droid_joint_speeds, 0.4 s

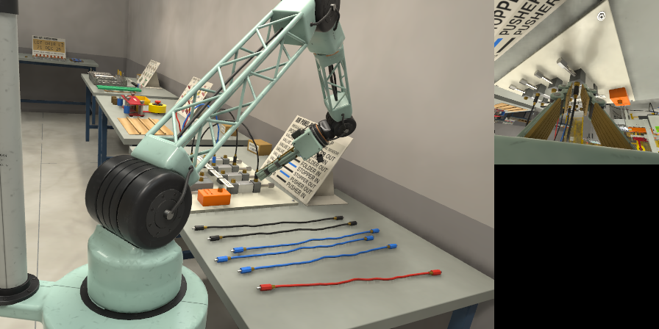R joints 35 47 91 44 70 41, 780 -259 93, 15 69 -71, -98 22 0, 25. Torso joints 19. Base. Camera -617 -176 534, 96 -1 -29, 3 -99 13

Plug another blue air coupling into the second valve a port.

[0.12, -0.11, -0.03, -0.16, 0.21, -0.01, 0.86, 0.000, 0.000, 0.000, 0.000]
